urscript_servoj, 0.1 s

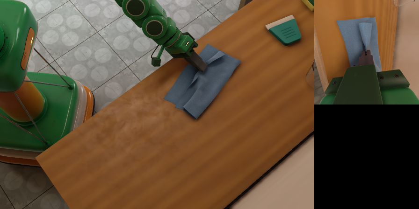R joints 4 14 -29 29 30 -5 -42, 767 6 23, 71 -30 -64, 55 -34 77, 2. Camera 726 -562 1073, -8 37 -92, 99 11 -4
servoj([0.0730, 0.2361, -0.5077, 0.5000, 0.5194, -0.0826, -0.7403])
rq_move(248)

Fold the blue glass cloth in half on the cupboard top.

servoj([0.0646, 0.2358, -0.5072, 0.5020, 0.5212, -0.0834, -0.7374])
rq_move(247)
